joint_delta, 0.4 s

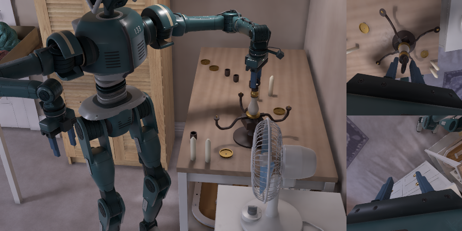R joints 79 95 -74 130 -88 89 -161, 316 -376 1082, 9 2 -100, -29 96 -1, 60. L joints 71 71 -61 101 86 -102 -132, 431 398 1089, 0 0 -100, 35 -94 0, 30. Torso joints 489. Base. Camera 1464 -779 1940, -68 50 -54, 61 79 -3

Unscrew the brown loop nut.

L500500500500500500500491 B500500500
